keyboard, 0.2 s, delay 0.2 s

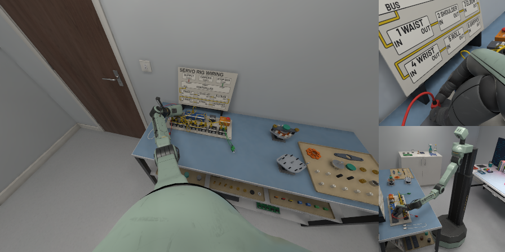R -101 702 779, -4 70 72, 99 -5 11, 1, tips 21 42 149, 23 72 151, 8 54 76, -13 52 68. Base. Head -8 50. Camera 777, 0 76 65, 100 0 0

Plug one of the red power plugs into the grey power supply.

> d1 r7 s6 z2 thumb 0 -1 -1 index 0 1 -1
